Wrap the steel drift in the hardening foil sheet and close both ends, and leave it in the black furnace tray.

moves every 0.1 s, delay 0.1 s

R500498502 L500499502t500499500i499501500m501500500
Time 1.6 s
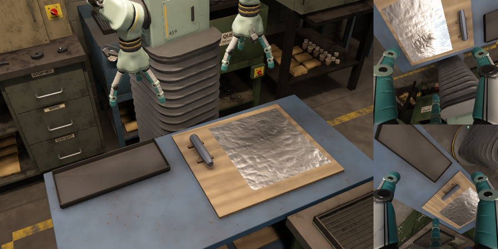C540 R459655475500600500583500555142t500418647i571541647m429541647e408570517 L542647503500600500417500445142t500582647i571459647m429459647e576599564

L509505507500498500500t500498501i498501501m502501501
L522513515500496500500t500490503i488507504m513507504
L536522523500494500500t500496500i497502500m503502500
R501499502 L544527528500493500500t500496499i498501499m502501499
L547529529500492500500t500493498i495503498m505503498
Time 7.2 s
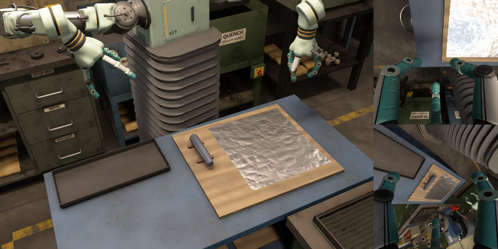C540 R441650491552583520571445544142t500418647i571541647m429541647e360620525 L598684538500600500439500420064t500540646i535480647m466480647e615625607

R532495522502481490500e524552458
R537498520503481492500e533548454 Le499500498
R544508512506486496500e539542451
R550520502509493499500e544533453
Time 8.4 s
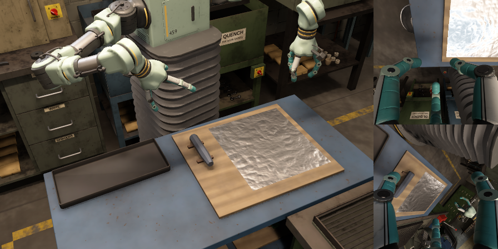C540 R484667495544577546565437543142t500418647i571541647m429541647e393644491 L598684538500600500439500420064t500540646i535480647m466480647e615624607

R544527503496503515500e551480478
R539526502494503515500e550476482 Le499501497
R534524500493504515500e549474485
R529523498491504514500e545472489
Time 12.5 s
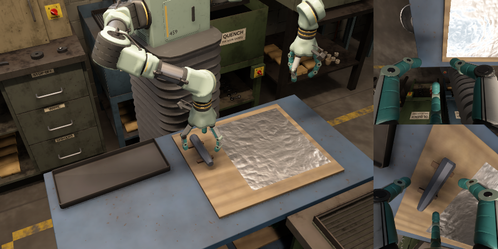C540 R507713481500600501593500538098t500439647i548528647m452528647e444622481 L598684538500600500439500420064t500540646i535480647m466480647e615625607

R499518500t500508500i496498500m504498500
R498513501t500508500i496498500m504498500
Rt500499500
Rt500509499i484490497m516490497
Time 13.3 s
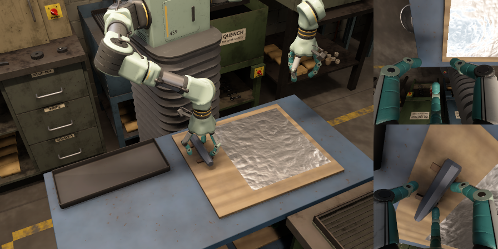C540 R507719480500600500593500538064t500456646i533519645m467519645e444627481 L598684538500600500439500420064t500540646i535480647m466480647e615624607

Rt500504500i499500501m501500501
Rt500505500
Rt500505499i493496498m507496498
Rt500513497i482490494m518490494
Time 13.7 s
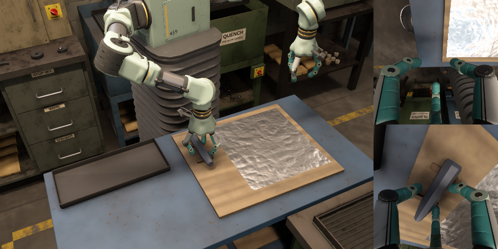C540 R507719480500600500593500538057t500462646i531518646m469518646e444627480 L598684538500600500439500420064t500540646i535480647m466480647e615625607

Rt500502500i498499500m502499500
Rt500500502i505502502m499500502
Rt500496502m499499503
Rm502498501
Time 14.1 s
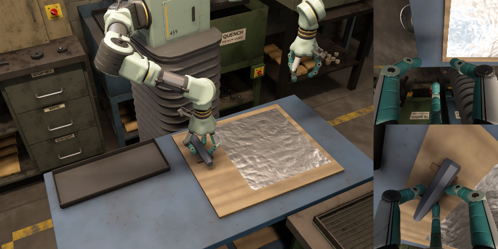C540 R507719481500600500593500538047t500467647i527516646m475515646e445627481 L598684538500600500439500420064t500540646i535480647m466480647e615625607

Rt500499500m504497500
Rm505496500
hold
Rm505496499
Rm506495499
Rm506495499
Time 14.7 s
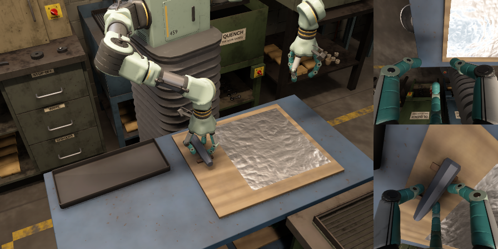C540 R507719480500600500592500538046t500466647i530517647m479514648e445627481 L598684538500600500439500420064t500540646i535480647m466480647e615625607

Rm506495499
Rt500505499i494497499m506495497
Rt500516495i481489493m517488489
Rt500524490i471483485m527482480
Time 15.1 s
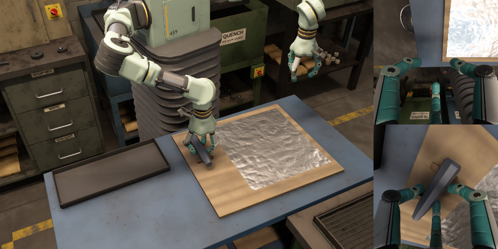C540 R507719480500600500592500538042t500467647i529516646m483512647e445627480 L598684538500600500439500420064t500540646i535480647m466480647e615624607

R499498501t500525488i474485484m526481479
R499495501t500529487i484486490m519481484
R500491501t500530486i494487496m514479487e504493501
R500486501t500529487m513478487
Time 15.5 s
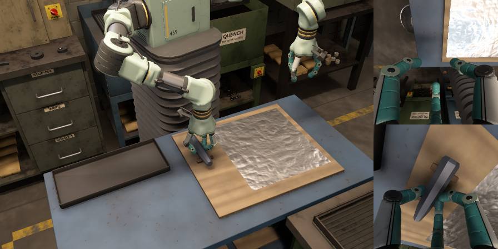C540 R507720480500600501593500538020t500470646i509510639m497510641e444627480 L598684538500600500439500420064t500540646i535480647m466480647e615625607

R500481500t500527487i494485494m512477485
R499477501m511476485
R499475501
R499479501t500528487m509475486
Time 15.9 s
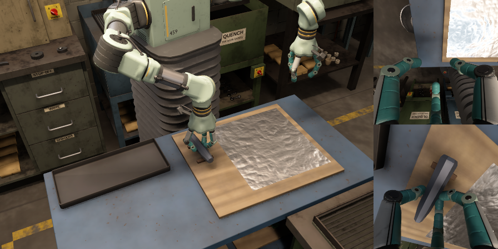C540 R507716480500600501593500538020t500470646i510510641m498510642e444624481 L598684538500600500439500420064t500540646i535480647m466480647e615624607

Ri494486494
hold
Rt500529486i496486495m508474486
hold
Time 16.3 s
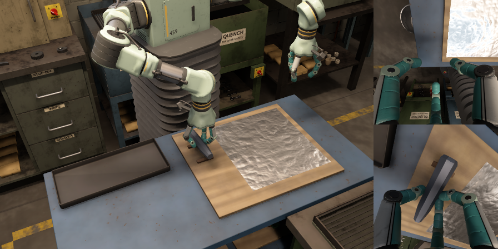C540 R507712480500600501592500538020t500470646i510509641m497510643e443621481 L598684538500600500439500420064t500540646i535480647m466480647e615624607

Ri498486495m507473486
R503496502499498501500
R513496505499491501500i499486496m505472487
R525496508499484501500
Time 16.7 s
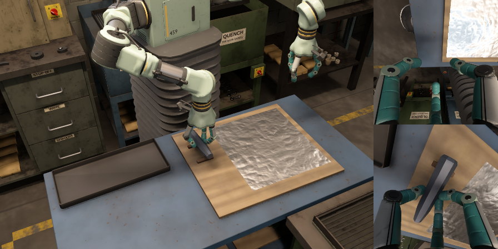C540 R507712480500600501592500538020t500469646i510509641m497509643e443621481 L598684538500600500439500420064t500540646i535480647m466480647e615624607

R533495510500479501500
R537495511500477501500t500530485i500485496m505473487
R537495511500476501500
R536496511500476500500
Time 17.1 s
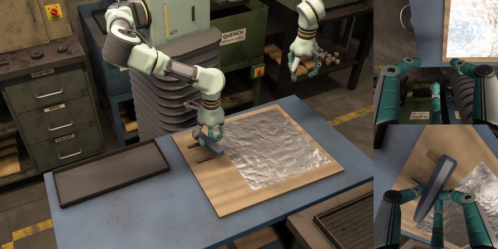C540 R515711482499600500584501554020t500469646i510509641m497509643e452621482 L598684538500600500439500420064t500540646i535480647m466480647e615624607

R535496510500476500500t500531485i501485496m504474488
R534496509500476500500
R532496510500476500500i502484496m504475488
R531496510500476501500
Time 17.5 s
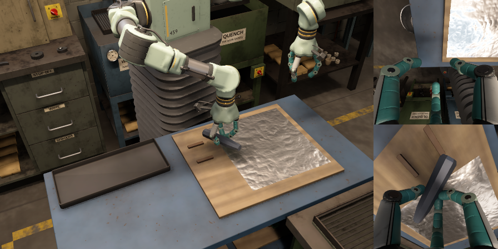C540 R527711485499600500568501573020t500469646i511508641m497508643e463622485 L598684538500600500439500420064t500540646i535480647m466480647e615624607

R529496510500476501500
R528496510500476501500
R527496509500476500500
R526496509500476500500
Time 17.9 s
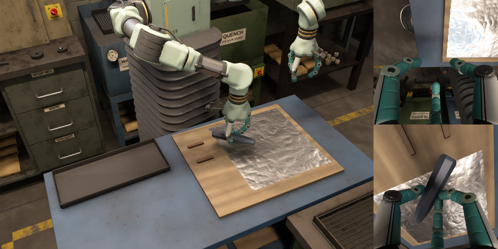C540 R536711488498600500547501588020t500469646i511508641m497509643e472623488 L598684538500600500439500420064t500540646i535480647m466480647e615624607

R525496508500476500500t500531484i503484497m503475489
R524496508500476500500
R523497508499476500500
R521497508499476500500
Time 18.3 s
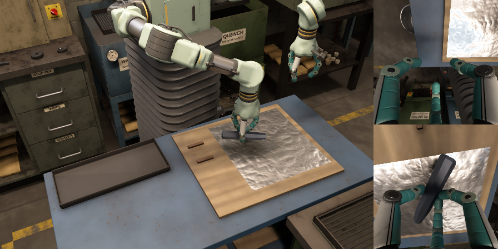C540 R545711490497600500521500598020t500469646i511508642m497508643e482625492 L598684538500600500439500420064t500540646i535480647m466480647e615624607

R520496509499476501500
R518495508500476501500
R517495507500476501500
R517495507500476500500
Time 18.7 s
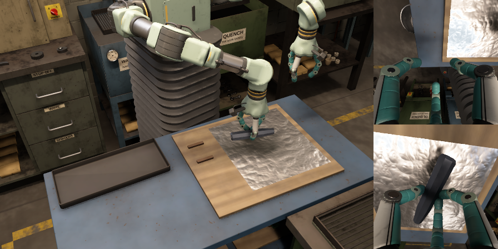C540 R551711492497600499498501600020t500469646i512508642m497508643e487625495 L598684538500600500439500420064t500540646i535480647m466480647e615624607

R516496507500476500500
R515498507500478500500
R514503507500484500500
R513510507
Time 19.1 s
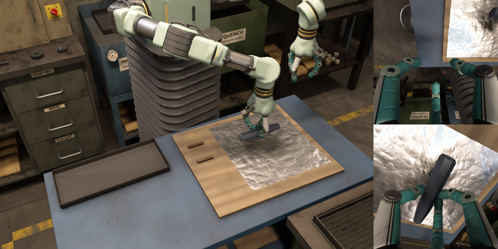C540 R557711494496600499474500596020t500469646i512508642m497508643e492627499 L598684538500600500439500420064t500540646i535480647m466480647e615624607

R511516506
R508519505
R504517503t500532484i502484496m502476490
R500513502
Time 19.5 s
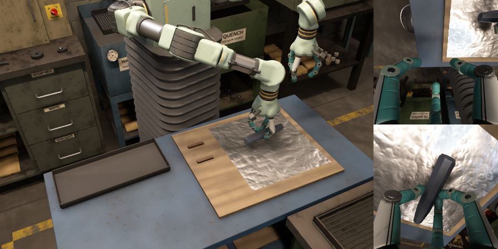C540 R561716496496600499466500594020t500469646i512508642m498508643e497631502 L598684538500600500439500420064t500540646i535480647m466480647e615624607

R498508501
R498504501
R498501501
hold
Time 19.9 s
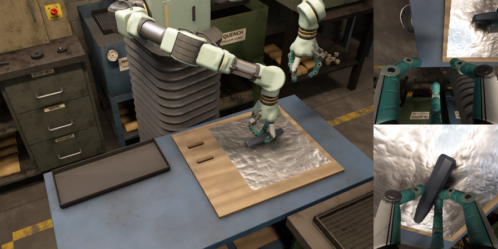C540 R561721496496600499466500594020t500469646i512508642m497509643e498635502 L598684538500600500439500420064t500540646i535480647m466480647e615624607

hold
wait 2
R498500500t500525489i499491497m503482492
Rt500509497i500496499m502495498
Rt500499500i501500500m499500500
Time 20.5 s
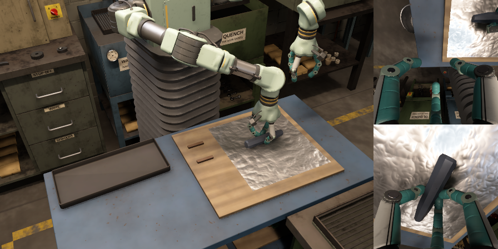C540 R561721496496600499466500594021t500469646i512508642m497509643e498635502 L598684538500600500439500420064t500540646i535480647m466480647e615624607

Rt500498500i502501500m498501500
Rt500497500i503501500m496501500
Rt500496500i504501500m496501500
Rt500493500i514506503m481507502
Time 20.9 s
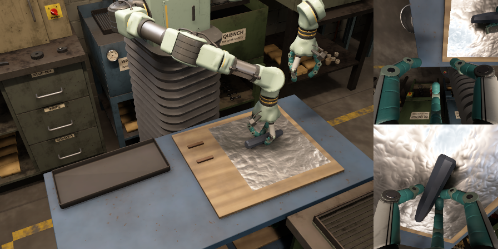C540 R561721496496600498466500594027t500465646i514510642m495511643e498635502 L598684538500600500439500420064t500540646i535480647m466480647e615624607

Rt500496500i514507504m473510503
Rt500501500m474507502
Rt500505501m489502502
Rt500505500i502501501m498498501
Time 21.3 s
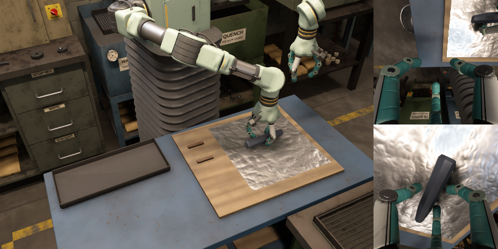C540 R561722496496600499466500594055t500462646i527516646m469519646e498635502 L598684538500600500439500420064t500540646i535480647m466480647e615624607

Rt500503500m502498501
Rt500496500i506503500m497502500
R499498500t500495500i506503500
Rt500497500i504502500m497502500
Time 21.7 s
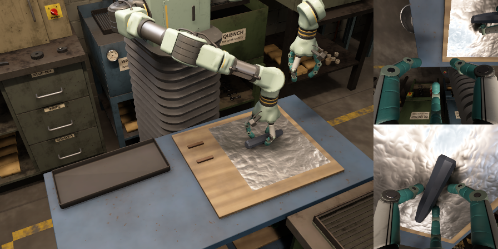C540 R561722496496600499466500594057t500463647i531518646m468519647e498635502 L598684538500600500439500420064t500540646i535480647m466480647e615624607

R500498499t500492500i508504500m493504500
R500497499
R499492499i505503500
R498485499
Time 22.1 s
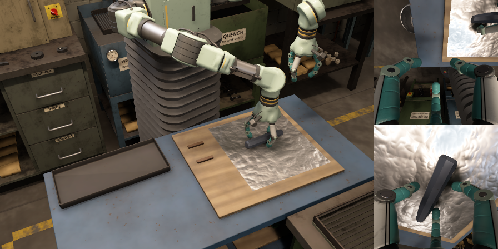C540 R562721496496600499466500594073t500455647i539522646m462523647e498636503 L598684538500600500439500420064t500540646i535480647m466480647e615624607

R498474500
R498466500
R498470501
hold
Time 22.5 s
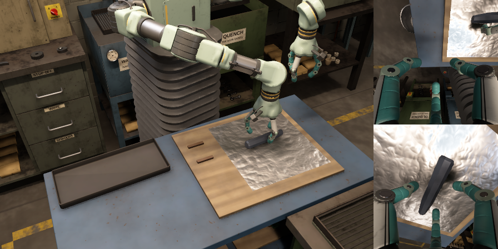C540 R562714495497600498466500594075t500454647i539523646m461523646e497632502 L598684538500600500439500420064t500540646i535480647m466480647e615624607

hold
hold
hold
hold
hold
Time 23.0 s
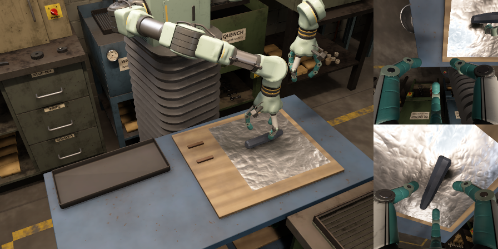C540 R562711495496600499466500594075t500454647i539523646m461523646e497629502 L598684538500600500439500420064t500540646i535480647m466480647e615624607

hold
R497498500
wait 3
R498499501
hold
hold
R488499504500507500500t500501500m500499500 L489509495
R477499508500514499500i499500500m501499500 L479519490
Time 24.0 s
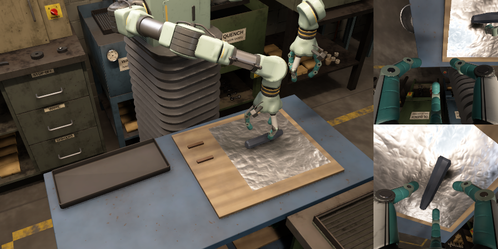C540 R561711495496600499466500594075t500454647i539523646m461523646e497628502 L598684538500600500439500420064t500540646i535480647m466480647e615624607

R469499511500521499500t500504499i495497499m505497499 L471528485
R466500512500523499500t500502500i498499500m502499500 L469532484
R467501512500524499500t500504500i495497500m505497500 L469531484
R469501512500524499500t500500501i500500501m500500501 L471531486
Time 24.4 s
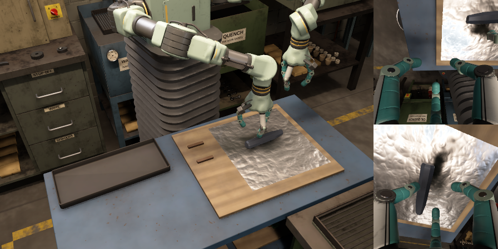C540 R553712498497600499486501599069t500457646i537521646m463521646e490626497 L591692534500600500439500420064t500540646i535480647m466480647e614628601

R472501512500524499500 L472529487
R473500512500525499500t500499500 L473529487
R475501511500525499500t500501500 L475528488
R476501511500525499500i499499500m501499500e484497492 L477528488
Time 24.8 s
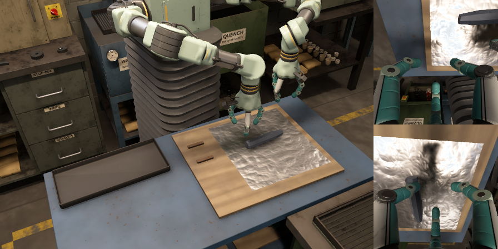C540 R545712502498600499511501599068t500457647i536521647m464521647e483624493 L583701530500600500439500420064t500540646i535480647m466480647e612634595

R478502510500524499500t500502500 L479526491
R480502510500524499500 L481525493
R483502509500524499500t500505499i494497499m506497499 L483523495
R485503509500524499500t500501500i499500500m501500500 L484522495
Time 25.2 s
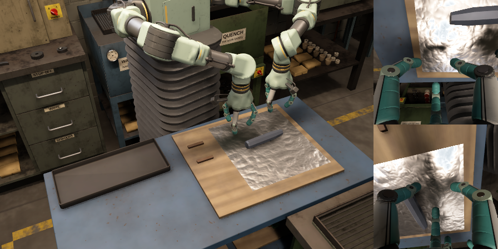C540 R539713504499600499536501593065t500459647i535520647m465520647e478623491 L577710527500600500439500420064t500540646i535480647m466480647e609640589

R488506509500520499500 L486521495
R489511509501516500500i502501500m498501500 L487520495
R490516508501512500500 L489518496
R491519507500510500500 L491517497
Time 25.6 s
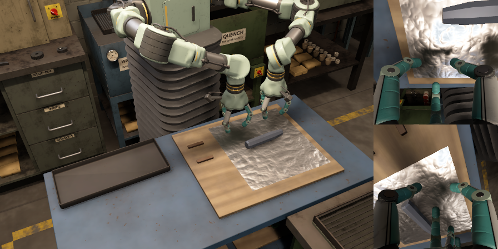C540 R535715507500600500554500584063t500460647i534520647m466520647e475624489 L573717525500600500439500420064t500540646i535480647m466480647e607645586

R493516505500507500500
L496506500
hold
hold
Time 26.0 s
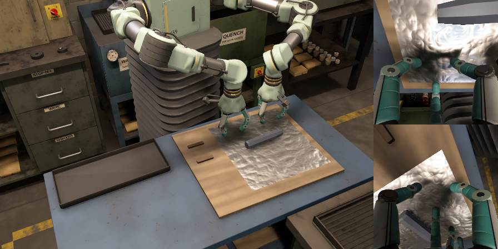C540 R534720508500600500561500580064t500460647i535520646m465520647e475627488 L571720524500600500439500420064t500540646i535480647m466480647e606648584

L499499501
hold
hold
hold
R500499501
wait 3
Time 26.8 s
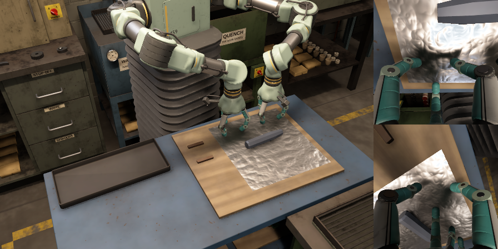C540 R534720508500600500561500579064t500460647i535520646m465520647e475628488 L571721524500600500439500420064t500540646i535480647m466480647e606648584

hold
R500503501 L500502499
R500507501 L500505498
R500508501 L500507498
R500506500 L500506499
R500503500
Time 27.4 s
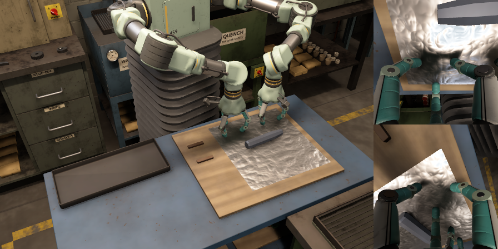C540 R534722508500600500561500579064t500460647i535520646m465520647e476629489 L571722524500600500439500420064t500540646i535480647m466480647e605649584

R499502501 L499501501
R499502501
Lm500499500
L499501500
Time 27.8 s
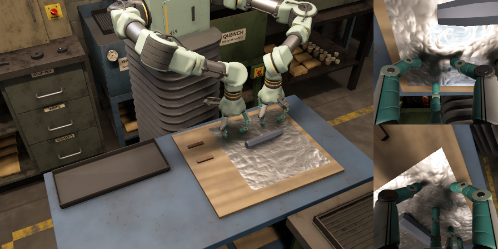C540 R534723508500600500561500579064t500460647i535520646m466520646e476629489 L571723524500600500439500420064t500540646i535480647m466480647e605649584

hold
Rm499501501
L499501501
Rt500503500i497499501m501499501 Lt500497500i498501500m502501500
R499502500t500507499i492496499m508496499 Lt500495500i494504499m506504499
R499502499t500514496i483490495m517490495 L500501500t500498500i497502500m503502500
Rt500523492i473484488m528484488 L500501499t500495499i493504499m507504499
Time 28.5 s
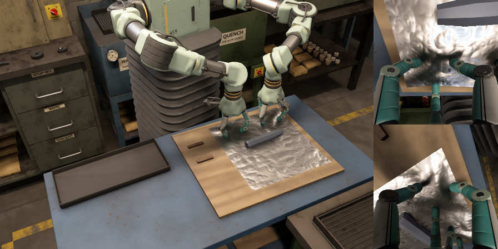C540 R535723508500600500561500580059t500463647i533519646m467519647e476630489 L571723524500600500439500420060t500537646i533481646m467481646e605649583

R498501499t500523492i474485487m529483486 L500500499t500484496i481511494m519511494
R499499499t500513496i485492494m517491493 L499500499t500475491i470517486m530517486
R500498499t500504500i497498501m504498500 L499499499t500474490i471517484m529517484
R500498499t500496503i503503504m498503504 Lt500484494i483510492m517509492
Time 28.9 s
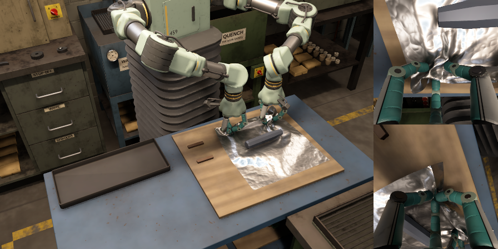C540 R535724508500600500561500579004t500488639i508503636m492503637e476630489 L571723523500600500439500420021t500522643i515491641m485492641e605649583

R500498499t500490506i509507507m490507507 L500498499t500494499i493503499m506502499
R500499499t500487506i514509508m485509508 Lt500500501i499499502m501498502
R500499499t500468507i510506506m489506506 L501498499t500507504i507494506m493493506
R500500498t500460503 L501498499t500510505i513491508m487490508
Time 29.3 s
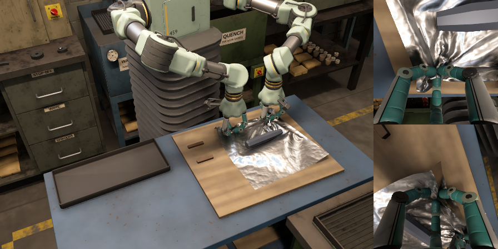C540 R535723507500600500561500579021t500480644i516510644m485509644e476630489 L571723522500600500439500420003t500512641i508497639m493498638e605649583

Rt500469501i500500501m499501501 L500499498t500526508i510493507m489493507
R498503497t500486499 L500499497t500541502i506496503
Rt500501499 Lt500526500
Rt500510499 L499501498t500511499
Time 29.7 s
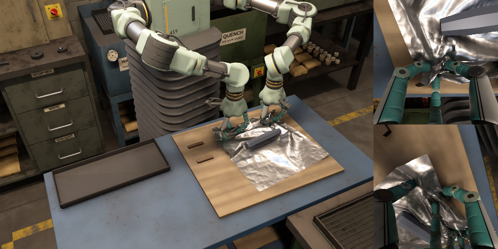C540 R536723507500600500560500580050t500447647i520512646m480511646e477630489 L572722522500600499439499420036t500536648i518490646m481490646e605649583

Rt500512500 Lt500497499
Rt500512500 Lt500490500
Rt500512500 Lt500488500
Rt500512500 Lt500488500
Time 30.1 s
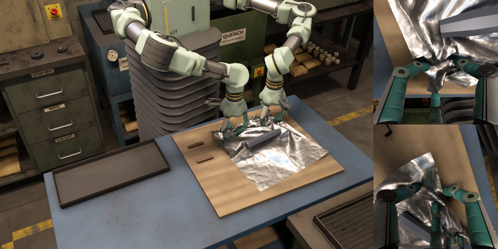C540 R535723507500600500561500580041t500460647i520513646m480512646e476630489 L572723522500600500439500420043t500545646i519489646m481489647e604649582

Rt500512500 Lt500488500
Rt500506500 Lt500488500
Rt500510496i485491493m514491493 Lt500490500i499501500m502501500
Rt500518491i473484484m527484484 Lt500490496i485509493m516509493
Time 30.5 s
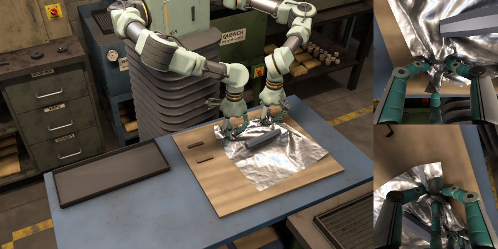C540 R535723506500600500561500579032t500473647i519512646m481512646e476630489 L572723521500600500439500421033t500530647i519489646m481489647e604649582

Rt500522489i471482480m529483480 Lt500482491i473516484m528517483
Rt500510496i486492492m515492492 Lt500482491i474515484m527516483
Rt500501501i490498497m511497497 Lt500490496i486507493m515508492
Rt500498502i494500499m507500499 Lt500498500i492501498m509502497
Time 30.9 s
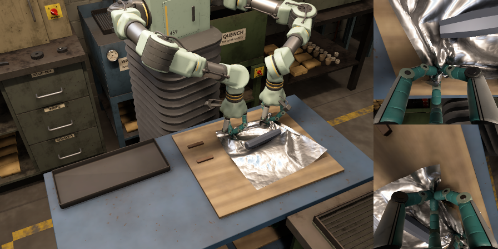C540 R535724506500600500561500580002t500487640i507500640m492501640e476630489 L572723521499600500439500421004t500516642i507500640m493499641e604649582

Rt500497503i496501500m505501500 Lt500501502i494499500m506500499
Rt500496503i497502501m503502501 Lt500503502i497497501m504499500
Ri498502501m502502501 Lt500503502m504499500
Rt500497502i498502501 Li498498501m503499500
Rt500497502i499502501m501502501 Lt500503501i499498501m502499500
Lt500502501i499498501m501499500
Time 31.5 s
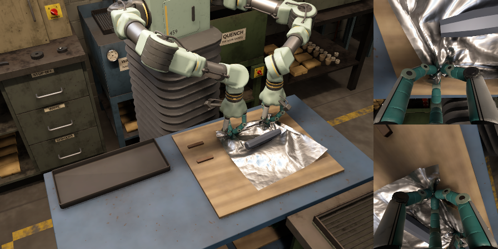C540 R535723506500600500561500579006t500483644i508503644m492503644e476630489 L572723521500600500439500420007t500518644i508498644m492497645e605649582

Rt500497502i500502501m500502501 Lt500502501i500498501m501499500
Lt500502501m500499500
Rt500496501i501502501m499502501 Li501498501
Lm500499501
hold
Lt500502501m499499501
hold
Rt500498501 Lt500501501i501499501
R499500500t500499501i502502501m498502501 L500499500t500500501i502498501m498499501
R500500499t500501502i503503502m497503502 Lt500498501m497498501
Rt500502502 L500499499t500496501
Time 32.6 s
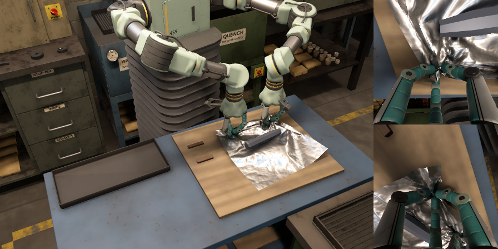C540 R535723506500600500561500579009t500481645i508504645m492504645e476630489 L572723521500600500439500420011t500520646i509495646m491495646e605649582

R500499498t500502501 L500499499t500495500
Rt500504501m498501501 Lt500495500
Rt500503499i495497498m505497498 Lt500495498i494503497m507504497
Rt500508496i488493493m511493493 Lt500488493i484510490m518510489
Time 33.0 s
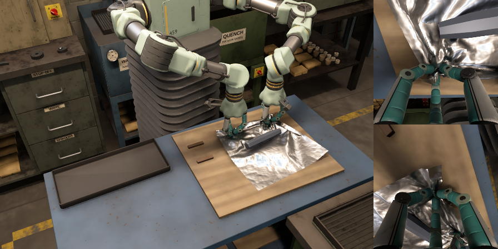C540 R535723506500600500561500579009t500485646i510506646m490506646e476630489 L572723521500600500439499420011t500516647i510494646m489494647e604649582

Rt500508495i486492492m513492492 Lt500482489i476514483m525514482
Rt500515491i477488483m522488484 Lt500480487i472515477m528515476
R499499501t500520487i471485475m529485476 L499498500t500480487m529515476
hold
Ri471486476
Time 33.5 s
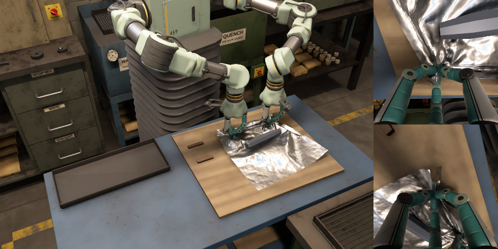C540 R536723506500600500561500579000t500490644i507502645m493501644e476630489 L572723521500600500439500420001t500511644i507498644m493498645e604649582

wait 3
R499494501 L499494501
R499489500 L499489500
R500484498 L500485500
R500482497 L500483499
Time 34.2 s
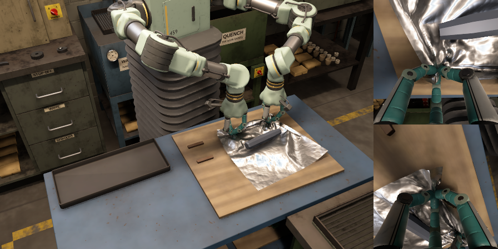C540 R536722506500600500561500580000t500490644i507502645m493501644e476629489 L572722521500600500439500420001t500511644i507498644m493498645e604649582

R501481495 L500482497
R501480494 L500481495
R502480491 L501481493
R502479490 L502481491
